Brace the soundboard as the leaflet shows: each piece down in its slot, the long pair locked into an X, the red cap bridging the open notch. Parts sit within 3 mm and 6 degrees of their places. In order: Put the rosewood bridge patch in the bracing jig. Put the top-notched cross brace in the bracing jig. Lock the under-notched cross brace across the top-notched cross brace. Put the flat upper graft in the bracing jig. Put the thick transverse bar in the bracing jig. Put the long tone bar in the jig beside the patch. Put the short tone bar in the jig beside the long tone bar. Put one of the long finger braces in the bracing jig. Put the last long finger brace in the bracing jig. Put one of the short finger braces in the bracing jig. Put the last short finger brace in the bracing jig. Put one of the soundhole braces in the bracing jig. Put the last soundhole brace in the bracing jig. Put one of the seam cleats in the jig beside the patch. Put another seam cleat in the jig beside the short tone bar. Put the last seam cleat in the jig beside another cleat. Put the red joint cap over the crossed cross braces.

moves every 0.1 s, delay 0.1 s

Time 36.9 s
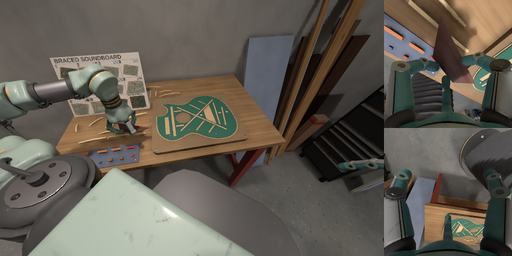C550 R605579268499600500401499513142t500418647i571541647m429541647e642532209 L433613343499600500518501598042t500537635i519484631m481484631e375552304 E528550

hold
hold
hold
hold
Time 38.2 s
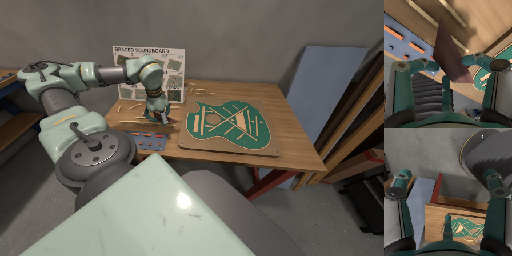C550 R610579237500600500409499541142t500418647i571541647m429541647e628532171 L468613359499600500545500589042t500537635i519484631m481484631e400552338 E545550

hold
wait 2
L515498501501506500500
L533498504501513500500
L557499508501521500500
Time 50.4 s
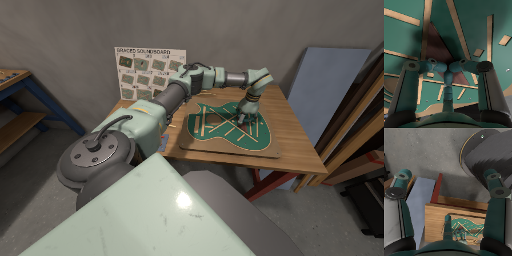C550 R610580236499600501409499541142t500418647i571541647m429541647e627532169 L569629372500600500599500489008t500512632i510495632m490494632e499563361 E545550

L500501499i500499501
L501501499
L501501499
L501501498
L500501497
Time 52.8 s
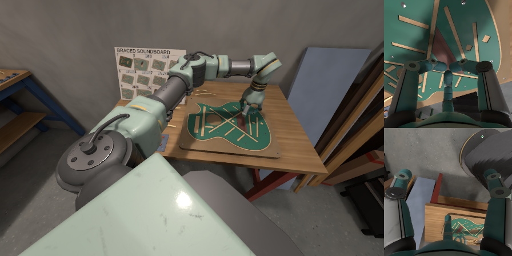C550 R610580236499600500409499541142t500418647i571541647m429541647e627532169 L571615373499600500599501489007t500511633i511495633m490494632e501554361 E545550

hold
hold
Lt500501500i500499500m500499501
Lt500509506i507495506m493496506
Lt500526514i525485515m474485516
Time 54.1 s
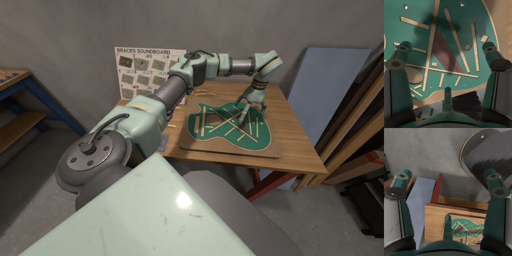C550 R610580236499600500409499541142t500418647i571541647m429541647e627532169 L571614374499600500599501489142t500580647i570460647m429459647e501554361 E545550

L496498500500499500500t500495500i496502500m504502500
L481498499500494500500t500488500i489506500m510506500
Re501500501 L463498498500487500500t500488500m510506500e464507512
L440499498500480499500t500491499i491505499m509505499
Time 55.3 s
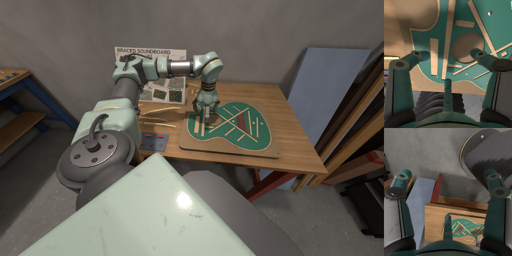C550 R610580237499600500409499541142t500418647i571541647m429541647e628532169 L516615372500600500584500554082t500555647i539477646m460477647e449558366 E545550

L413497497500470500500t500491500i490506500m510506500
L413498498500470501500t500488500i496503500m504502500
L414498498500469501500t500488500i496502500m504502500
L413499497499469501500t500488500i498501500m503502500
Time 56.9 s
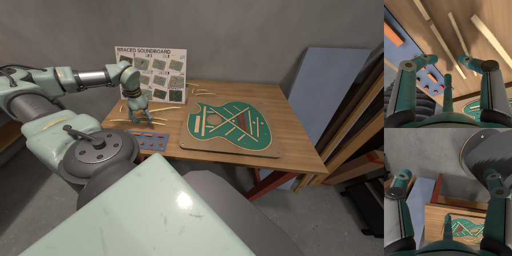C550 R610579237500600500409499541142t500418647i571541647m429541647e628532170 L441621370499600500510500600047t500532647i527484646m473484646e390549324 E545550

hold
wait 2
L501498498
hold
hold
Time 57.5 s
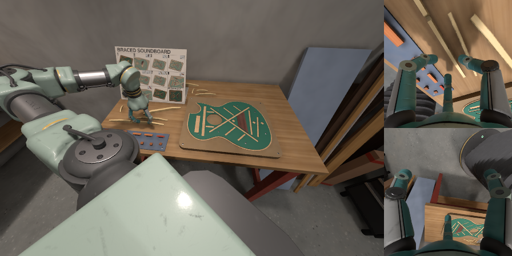C550 R610579237500600500409499541142t500418647i571541647m429541647e628532170 L441621370499600500510500599047t500532647i527484646m473484646e390549324 E545550

hold
L496486500
L489476501
L472473505
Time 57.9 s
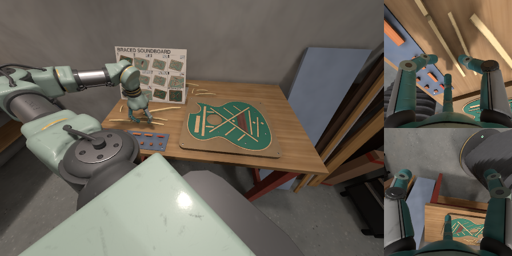C550 R610579237500600500409499541142t500418647i571541647m429541647e628532170 L441619370499600500510500599047t500532647i527484646m473484646e390549324 E545550

L457480507
L457497508e490498482
L466511505
L481517503
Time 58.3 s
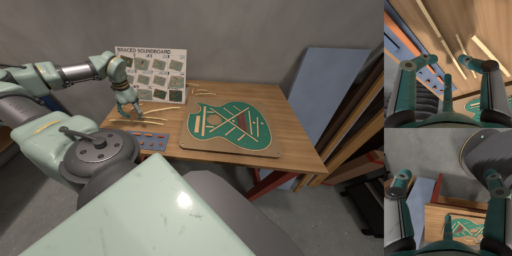C550 R610580237500600500409499541142t500418647i571541647m429541647e628532170 L429615373500600500510500599047t500532647i527484646m473484646e387546318 E545550

L492516501
L499510499
L501506498
hold
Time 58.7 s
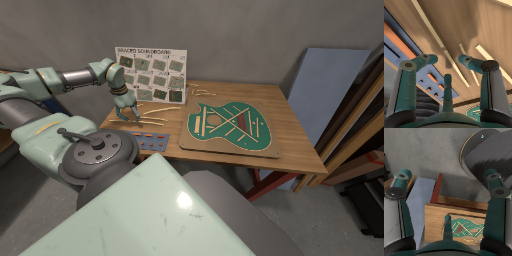C550 R610580237500600500409499541142t500418647i571541647m429541647e628532170 L426621374499600500510501600047t500532647i527484646m473484646e386548317 E545550

hold
hold
hold
L498507500500500499500t500495500i493504500m507504500
L497514500i491505500m509505500
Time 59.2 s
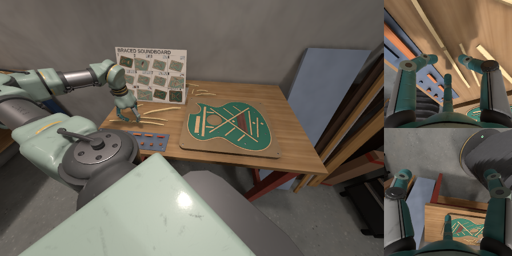C550 R610580237500600500409499541142t500418647i571541647m429541647e628532170 L426622373499600500510500599047t500531647i527484646m473484646e386548317 E545550

L497519499t500495500i496503500m504503500
L498518498t500495500i496503500m504503500
L499513498t500495500
L499508499t500497498i495503498m505503498
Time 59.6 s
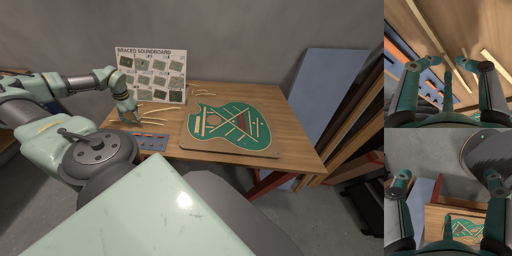C550 R610580237500600500409499541142t500418647i571541647m429541647e628532170 L425628374500600500510500599031t500524647i520489647m480488647e386549318 E545550

L500505499t500498500i499500500m501501500
L500503500
L500502499i501499501
L500501498
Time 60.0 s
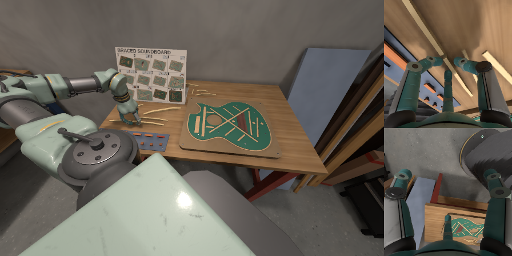C550 R610580237500600500409499541142t500418647i571541647m429541647e628532170 L425630374500600500510500599027t500522647i518489646m481490646e386550318 E545550

hold
hold
hold
Lt500495500i496502500m504502500
Lm505502500
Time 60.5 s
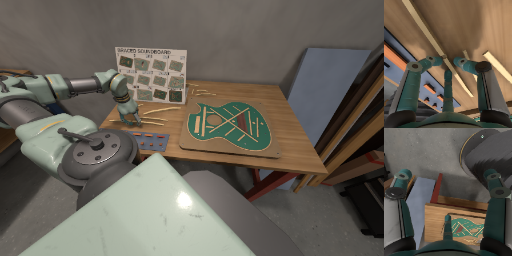C550 R610580237500600500409499541142t500418647i571541647m429541647e628532170 L425631373500600500510500599027t500521647i518489647m481490647e386550318 E545550

Lt500495500i496503500m505502500
Lt500495500i496503500m505503500
Lt500495500i496503500m505503500
Lt500495500i495503500m505503500
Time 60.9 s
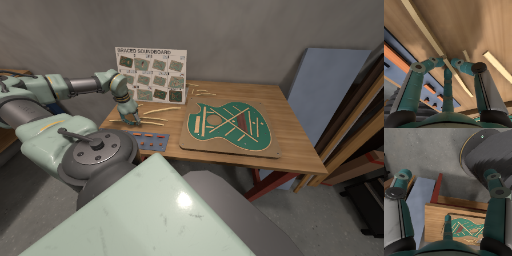C550 R610580237500600500409499541142t500418647i571541647m429541647e628532170 L425631373500600500510500599015t500515647i514492647m487492647e386550318 E545550

L500498499t500500499i495503499m501501499
L500497499i494503499
L500495499i494504499m499500499
L500492499t500494498i498502498m505503498
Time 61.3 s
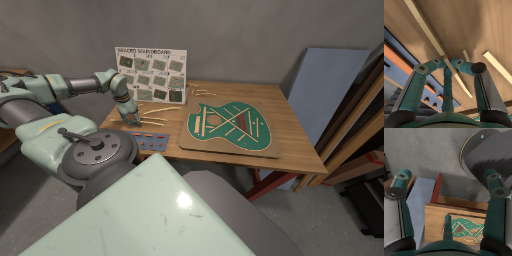C550 R610580237500600500409499541142t500418647i571541647m429541647e628532170 L425630374500600500510500599010t500516647i509494647m489493646e386550318 E545550

L500489498t500489496i495504496m509506496
L499485498t500487495i493506494m512508494
L498482498i493508494m508507495
L498482499t500490496m506507496e498498496
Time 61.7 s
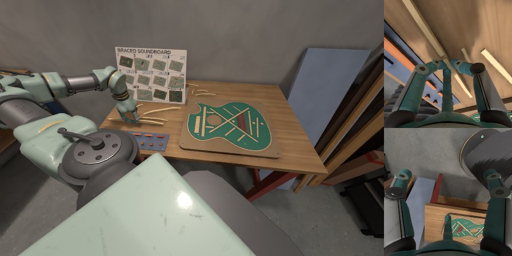C550 R610580237500600500409499541142t500418647i571541647m429541647e628532170 L425627373500600500510500599005t500513647i507494646m494494645e386549317 E545550

L499484499i494508495m505508496e499501498
Lt500490495e500502500
hold
Li495508496m505508496
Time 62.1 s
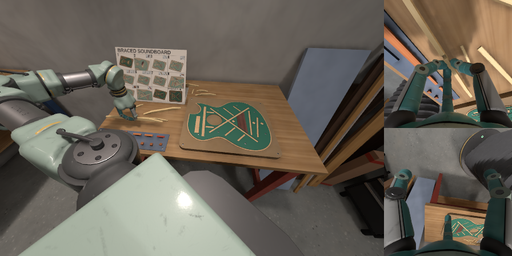C550 R610580237500600500409499541142t500418647i571541647m429541647e628532170 L425622373500600500510500599005t500513647i507494645m494494645e386549316 E545550

L500498499
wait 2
L509484499500501500500i496509496m504508496
L521472500500502500500
L545472501500507500500
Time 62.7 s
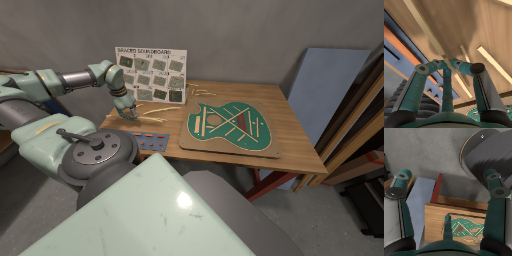C550 R610580237500600500409499541142t500418647i571541647m429541647e628532170 L425621373500600500510500599005t500514647i507495645m494494645e386549316 E545550

L567482501499511501500
L582493498499514501500m503508497
L588498496499515501500
L588498495499515500500t500488495i497509497
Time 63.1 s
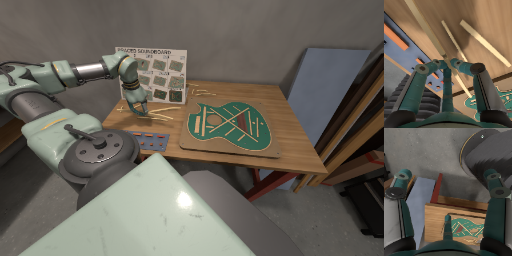C550 R610580237500600500409500541142t500418647i571541647m429541647e628532170 L444615374499600499521501598005t500514647i507495645m493495645e392549328 E545550

L588497495499515500500
L588497494498516500500
L589499494498516500500t500488494m502509497
L590499493499516500500e578515549
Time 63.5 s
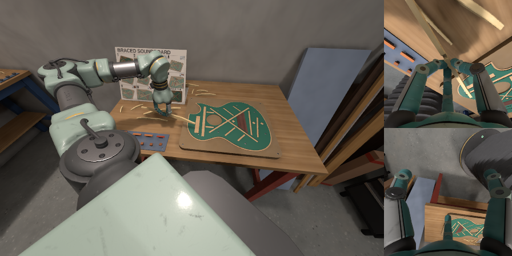C550 R610580237500600500409500541142t500418647i571541647m429541647e628532170 L474614373498600498538503593005t500514648i507495646m493495645e409554347 E545550

L591499493499515500500
L590497494500515501500
L588497495499515501500
L587497494499516501500
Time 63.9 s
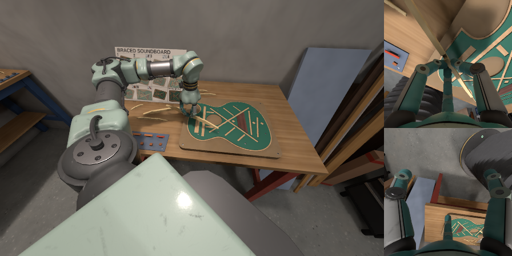C550 R610580237500600500409500541142t500418647i571541647m429541647e628532169 L504614371497600496554505584005t500514648i507495646m493495645e436559362 E545550

L587498493499516500500
L588499494500516500500
L586502496500515500500
L571509498500511500500
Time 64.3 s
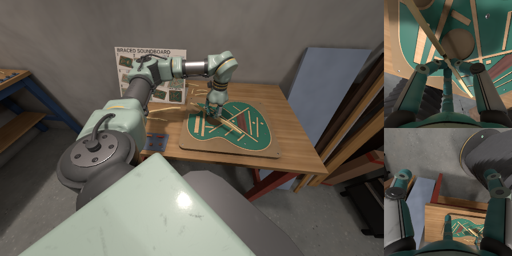C550 R610580237500600500409499541142t500418647i571541647m429541647e628532169 L533614370495600495568507573005t500514648i507495646m493495645e465559367 E545550

L551517498500508500500
L528518500
L511515501
L501510501
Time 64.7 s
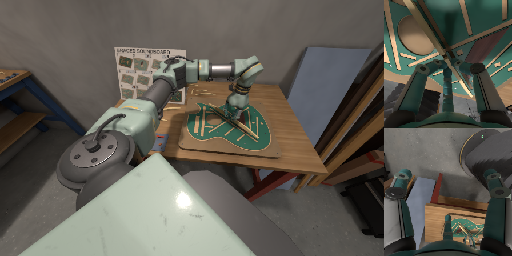C550 R610580236499600500409499541142t500418647i571541647m429541647e627532169 L553619369493600495576508565005t500514648i507495646m493495645e485561366 E545550

L498507501
L498504500
hold
hold
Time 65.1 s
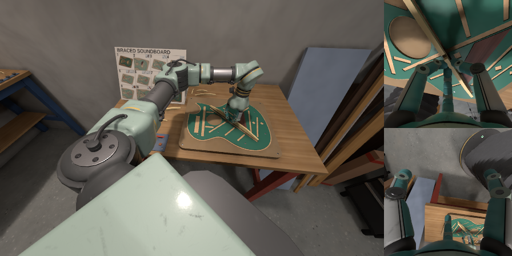C550 R610580236500600501409499541142t500418647i571541647m429541647e627532169 L554622369494600496576507565005t500514648i507495646m493495645e487562365 E545550

hold
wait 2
L498499500
L497499500t501487493i497508496m502508497
hold
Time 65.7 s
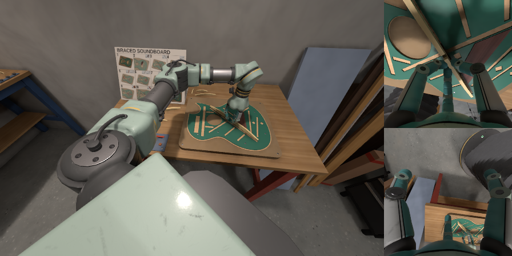C550 R610580236500600500409499541142t500418647i571541647m429541647e627532169 L554622370494600496576507565005t500514648i507495646m493495645e486563365 E545550

hold
hold
L498502499501500500500
L497504499
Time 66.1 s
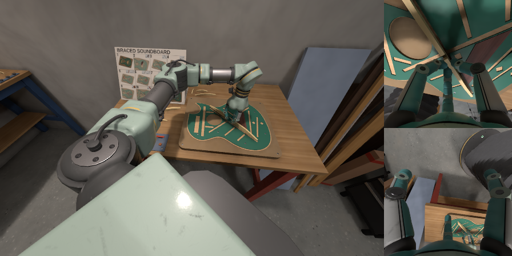C550 R610580236500600500409499541142t500418647i571541647m429541647e627532169 L553622370494600496576507565005t500514647i507495646m493495645e486563365 E545550

L497506499501499499500
L498505500501499499500
L499503501
L501501501
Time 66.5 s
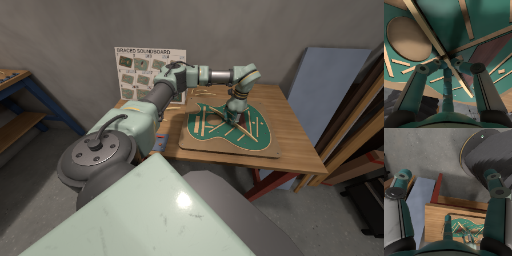C550 R610580236500600500409499541142t500418647i571541647m429541647e627532169 L553624370495600497575506565005t500514647i507495646m493495645e485564365 E545550

L502500501501500499500
L502500501502500498500
L500500500504500496500t500489495i492506495m508506495
L499500498506501494500
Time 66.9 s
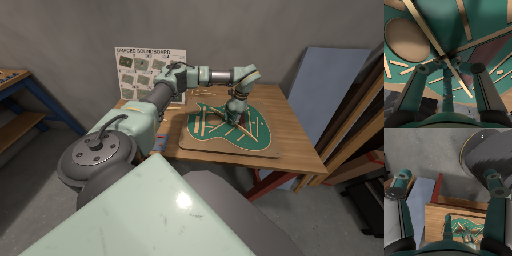C550 R610580237500600500409499541142t500418647i571541647m429541647e627532169 L554625370496600498575504566005t500514647i507495646m493495645e485564365 E545550

L499501496506500492500
L499501495505500492500
L500501495503500494500
L501500496
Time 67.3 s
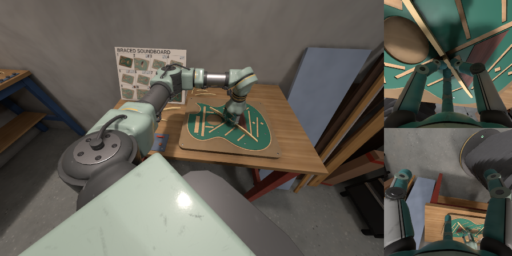C550 R610580237500600500409499541142t500418647i571541647m429541647e628532169 L554625369504600505575494565004t500513647i506494645m494494645e481566366 E545550

L500500498
L499500500
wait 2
Lt500495498i496504498m503504498
Lt500501500i500500501m501500500
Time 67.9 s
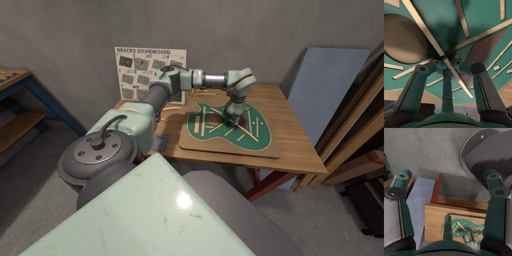C550 R610580237500600500409499541142t500418647i571541647m429541647e628532169 L554625369506600505575492565004t500514647i506494645m494494645e480567366 E545550

Lt500501500i501499500m499499500
Lt500502500i503498500m498499500
Lt500503499i504498500m496498500
Lt500507499i510495500m491496500
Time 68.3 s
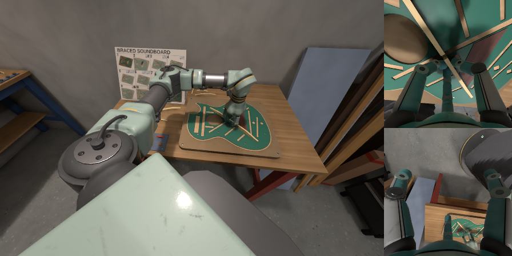C550 R610580237500600500409499541142t500418647i571541647m429541647e628532169 L554625369506600505575492565008t500516648i507494645m493493645e480567366 E545550

Lt500514499i520490501m481491501
Lt500513500i525488501m476489501
Li523489501m477489501
Li518492501m482491501
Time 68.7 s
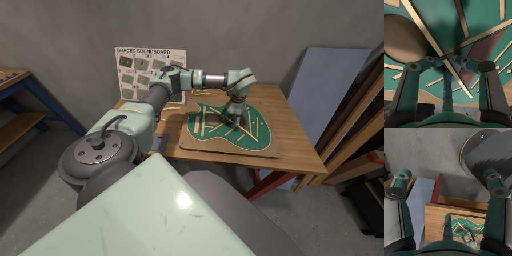C550 R610580237499600500409499541142t500418647i571541647m429541647e627532169 L554625369506600505575492565036t500529647i521487645m479487645e480567366 E545550

Li505498501
Li500500502m498499501
Li498501502m503501502
Li497501502m505502502
